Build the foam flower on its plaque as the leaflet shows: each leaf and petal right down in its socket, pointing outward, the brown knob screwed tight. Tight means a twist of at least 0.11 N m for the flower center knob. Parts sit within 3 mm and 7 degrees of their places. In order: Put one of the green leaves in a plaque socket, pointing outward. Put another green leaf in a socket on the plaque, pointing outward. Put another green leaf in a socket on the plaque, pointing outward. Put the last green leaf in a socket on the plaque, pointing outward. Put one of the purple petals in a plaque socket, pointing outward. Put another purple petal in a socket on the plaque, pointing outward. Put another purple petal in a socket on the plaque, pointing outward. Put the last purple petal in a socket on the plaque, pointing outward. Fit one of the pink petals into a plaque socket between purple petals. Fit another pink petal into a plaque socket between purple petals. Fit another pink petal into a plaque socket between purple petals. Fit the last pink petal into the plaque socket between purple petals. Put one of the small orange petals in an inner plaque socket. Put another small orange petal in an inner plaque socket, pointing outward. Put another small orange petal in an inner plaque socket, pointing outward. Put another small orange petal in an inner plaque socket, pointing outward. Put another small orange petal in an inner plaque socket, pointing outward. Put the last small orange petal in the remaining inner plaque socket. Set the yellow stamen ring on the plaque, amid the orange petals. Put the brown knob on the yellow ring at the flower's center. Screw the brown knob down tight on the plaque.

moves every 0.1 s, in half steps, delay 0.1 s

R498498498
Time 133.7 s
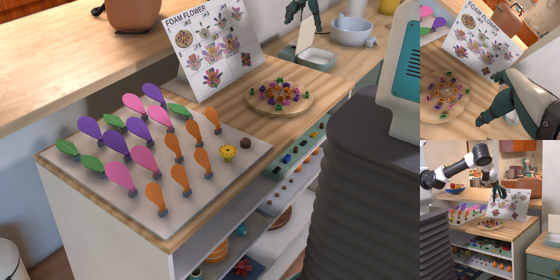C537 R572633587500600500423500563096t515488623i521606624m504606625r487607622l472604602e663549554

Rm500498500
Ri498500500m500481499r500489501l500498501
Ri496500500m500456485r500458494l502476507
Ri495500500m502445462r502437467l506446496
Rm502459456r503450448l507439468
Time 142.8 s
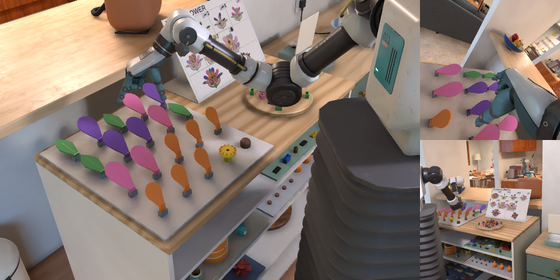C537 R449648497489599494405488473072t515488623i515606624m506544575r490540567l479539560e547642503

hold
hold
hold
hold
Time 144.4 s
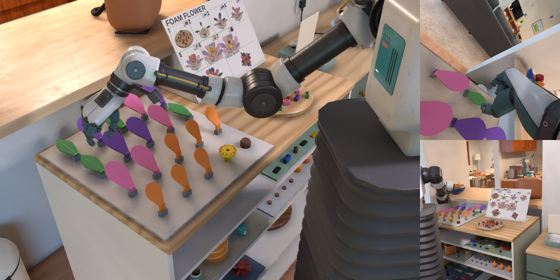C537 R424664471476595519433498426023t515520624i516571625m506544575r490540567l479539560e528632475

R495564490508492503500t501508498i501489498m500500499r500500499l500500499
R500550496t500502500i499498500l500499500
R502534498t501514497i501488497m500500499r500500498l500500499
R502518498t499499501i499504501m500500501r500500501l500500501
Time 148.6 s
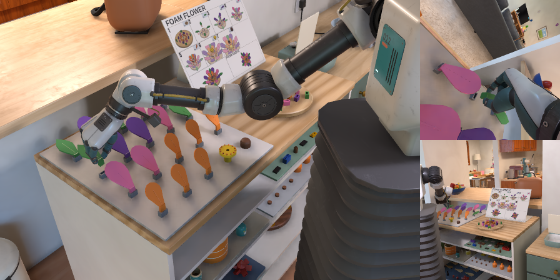C537 R423675469474594521437500422005t515532624i516559626m506545563r490542556l478542551e528631472

R536452555497486492500i503485494
R546460574497482490500t502517495i503484494
R553466587497476490500t502519494i503482493
R557474591499474492500
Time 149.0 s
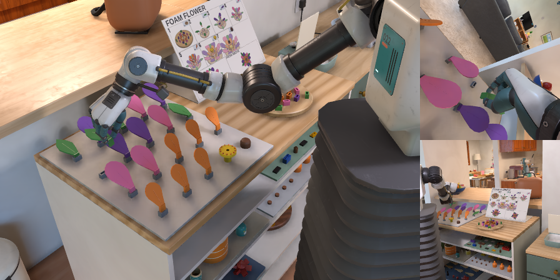C537 R430666481477596517445501417005t515532624i516559625m506545563r490542556l478542551e529632481

R559480589501472492500
R561484587500470494500t502519494
R563486590502468494500
R567488592502470496500
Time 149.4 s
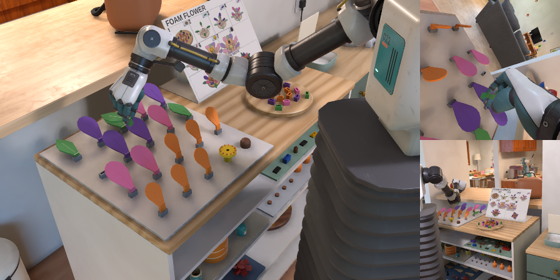C537 R440663497478597513460504408004t515533624i516558625m506545563r490542556l478542551e533632498

R567488592504470498500
R567488590504472498500
R565488586504472498500
R561488581506474499500
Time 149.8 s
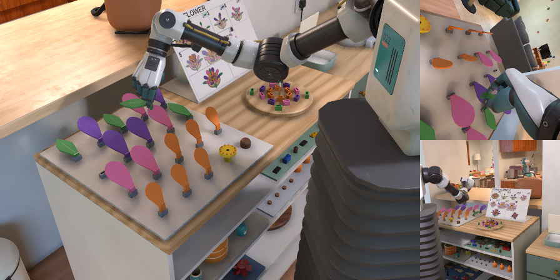C537 R452661515477597512480507402004t515533624i516559625m506545563r490542556l478542551e540630515

R556490575506476500500
R549492566504480500500t503516495i503485495m500500499
R540492553504486500500t502510497i502490497
R533492541504488500500t501508498i501492498
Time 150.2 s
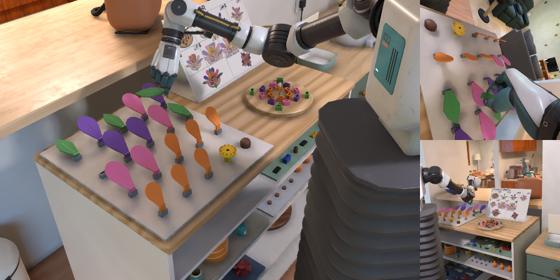C537 R464660532474596511498510401004t515533624i516559626m506545563r490542556l478542551e547625528

R520494522
R509496507t501508498i501491497
hold
hold
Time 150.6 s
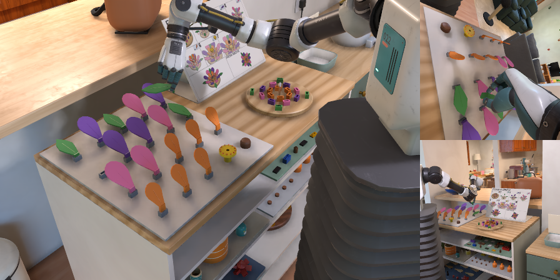C537 R467660537474596511502512401005t515533625i516559626m506545562r490542556l478542551e550623532

B499500499
B495500490
B488500473
B480500455
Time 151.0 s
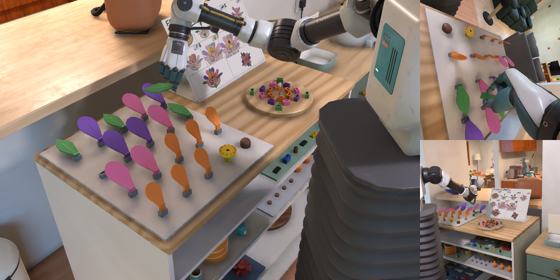C537 R470660539474596512500512401005t515532625i516559626m506545562r490542556l478542551e552623533

B473500444
B471499440
B473499443
B479500454
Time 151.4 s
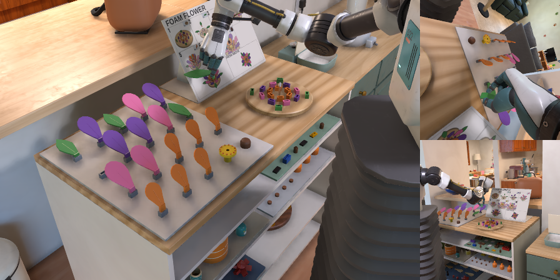C537 R503659560476596516483512402005t515532625i516559626m506545562r490542556l478542551e580623540

B486500470
Rt501510497m500500501
hold
hold
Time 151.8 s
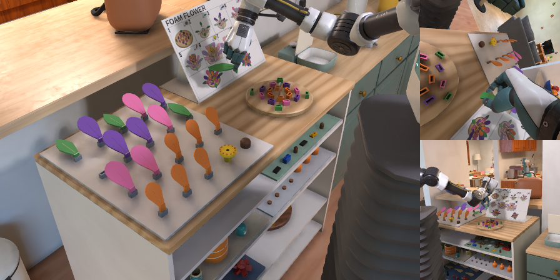C537 R517659567477596517476512404005t515532625i516559626m506545562r490542556l478542551e595623541

Rt501509497
hold
hold
hold
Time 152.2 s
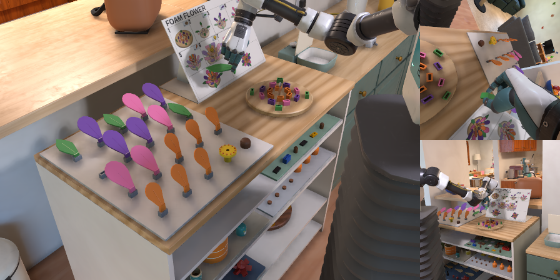C537 R516660567478596517476512404005t515533624i516559626m506545563r490542556l478542551e595623541

hold
hold
hold
hold
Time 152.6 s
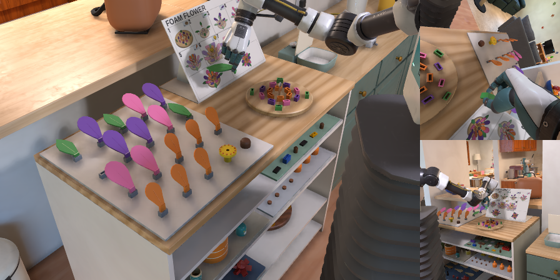C537 R516660567478596517476512404005t515533624i516559626m506545563r490542556l478542551e595623541

R520488504498496502500
R537478511498492506500
R555474519498488506500i501490497
R561482519496488506500
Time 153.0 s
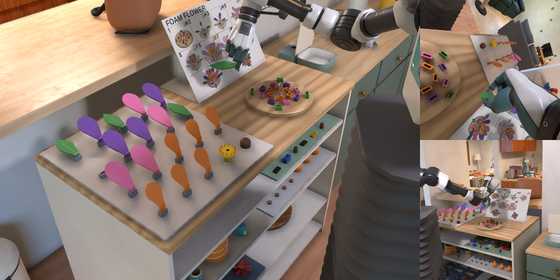C537 R520657569475596516479510403005t515533624i516559626m506545563r490542556l478542551e599621544

R557512519494488503500t502511497i502488496
R547544516494490501500t502513496i502487495
R529564508494494501500t502511497i502488496
R514566503t501509498i501492497
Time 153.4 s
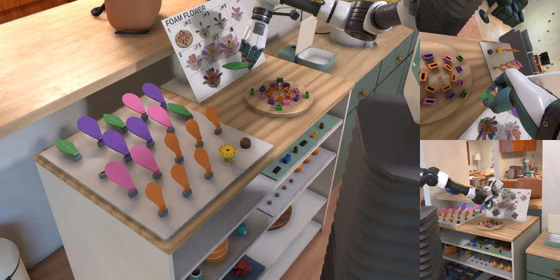C537 R530662572472595510486506401004t516533624i516559625m506545563r490542556l478542551e609616549

R504562500
R500552498
R500538496
R500524496
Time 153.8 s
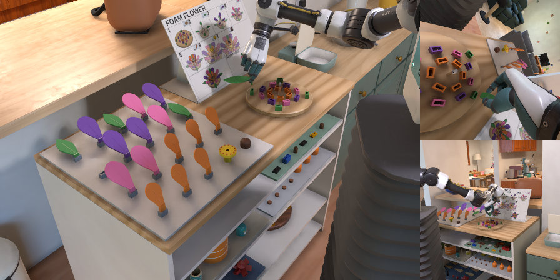C537 R531674573471595508487505401005t516533625i516559625m506545563r490542556l478542551e608621546

R502512498
hold
hold
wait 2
R504500496506498500500
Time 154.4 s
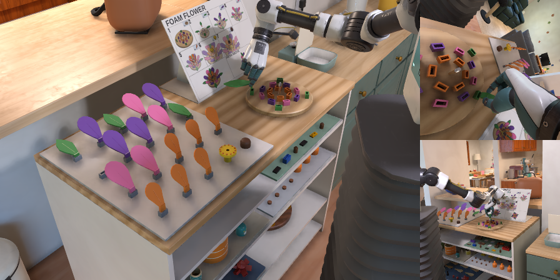C537 R531677573472595509487505401005t516533625i516559625m506545563r490542556l478542551e607623545

R506504497510494501500
R506504497510496501500
R502502496504498502500
R500500496
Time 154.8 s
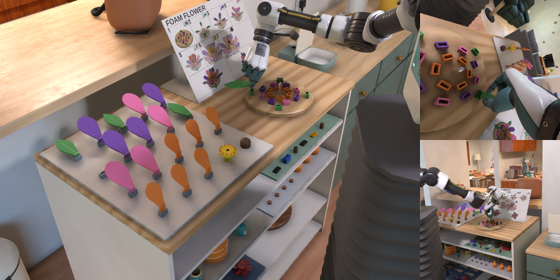C537 R532678573471595513489510401005t516533625i516559625m506545563r490542556l478542551e608623545

R500502496t499509497
R500500496500500504500
R504500496497502510500
R508500499495502518500
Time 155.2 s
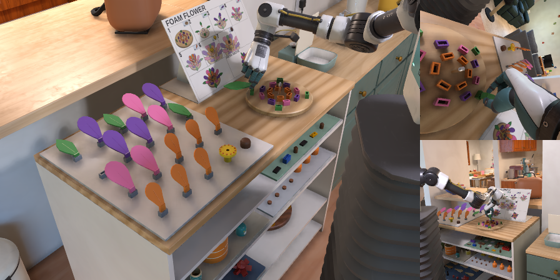C537 R531679572469594512489509401005t515533624i516559625m506545563r490542556l478542551e609624545

R512502501492502523500
R512502503492500525500t502509498
R512502503492500523500i502490497
R508500501495500516500t502508498i502491497
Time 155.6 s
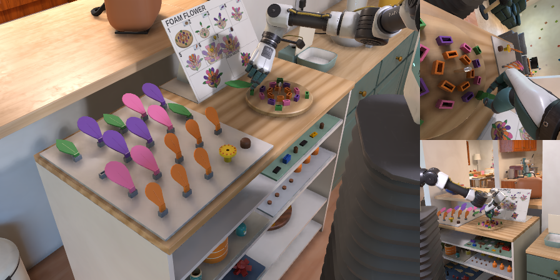C537 R533680573455589508487502401005t515533624i516559625m506545563r490542556l478542551e616620548

Rt501508498
R500498498500500502500
hold
hold
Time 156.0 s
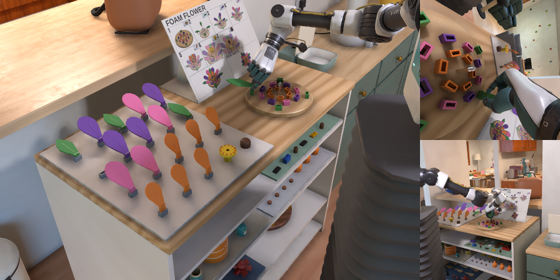C537 R533680573450587506487500401005t516533624i516559625m506545563r490542556l478542551e619619549

hold
R498500498501502492500
R496504498501504484500
R496506496499504486500
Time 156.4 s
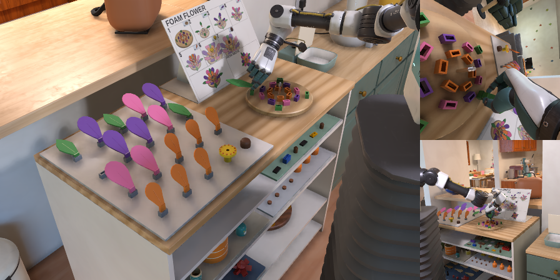C537 R533681573453588507486500401005t516533624i516559625m506545563r490542556l478542551e618619548

R498508496
R500506498500500498500
R500504498
hold
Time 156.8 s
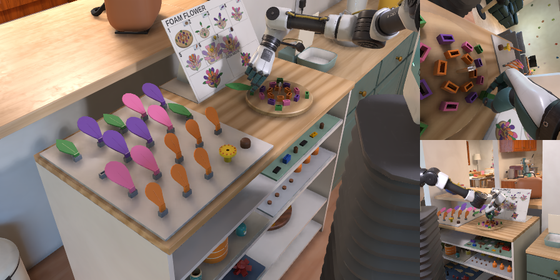C537 R533683573458590507485501401005t516533625i516559625m506545563r490542556l478542551e615622546

R502500496t500510497i501490497
Rt500512497i501489497
Rt501514496i502487496
Rt502515495i502485495
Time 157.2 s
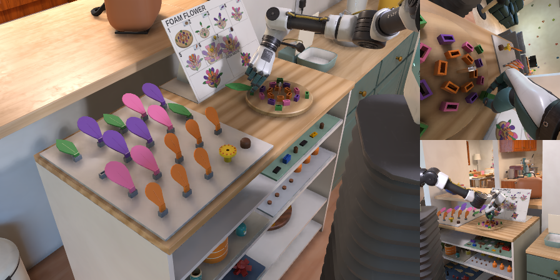C537 R533683573458590507485501401004t515533624i516559625m506545563r490542556l478542551e615622546

Rt502517494i503483493
Rt502518494i503481493
Rt501509497i502490497
Rt500499500i500501500
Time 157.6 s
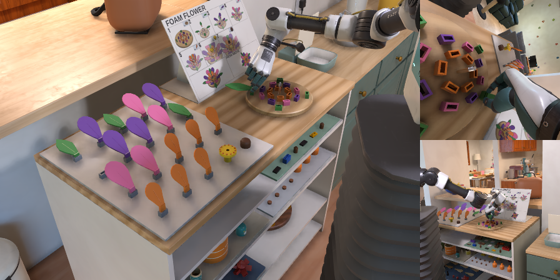C537 R533683573458590507485501401004t515533624i516559625m506545563r490542556l478542551e615622546

Rt500498500i500502500
Rt500496500i499504500
Rt500492500i499508500m500500502r500499502l500499501
Rt500492500i499509500m500499506r501497503l501498505
Rt500496500m500499504r500498506l500499504
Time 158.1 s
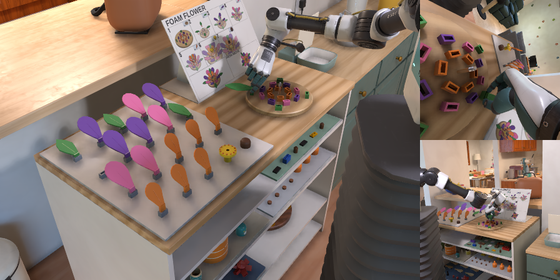C537 R533683573458590507485501401009t515530624i516562626m506545563r490542556l478542551e614622546

Ri500501500m500497505r500499504l501498504
R504486498t500501500m500499504r500500503l500499504
R510472497m500499504r500500502l501499504
R518452496t500501500r500500502
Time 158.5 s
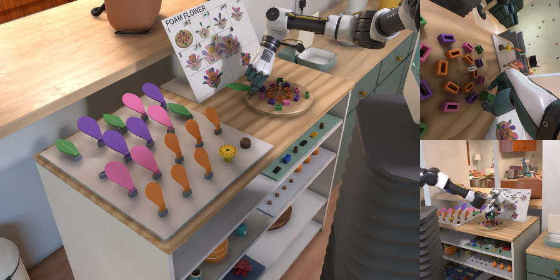C537 R533683573458590507485501401017t515524624i515569626m507542570r490540562l478539556e615622547

R524436496502500500500m500500502r500500502
R512420497502506498500r500500502
R486410499502512496500m500501502r500500502
R452418502502522496500
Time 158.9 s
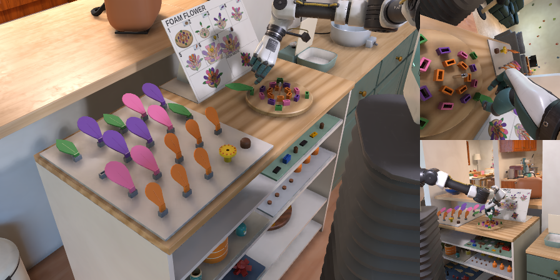C537 R536672573458590509484502401016t515525624i515569626m507542573r490540565l479539559e623611552

R417446509500532500500
R401472510498538502500
R403488510498536500500
R417494507500532496500
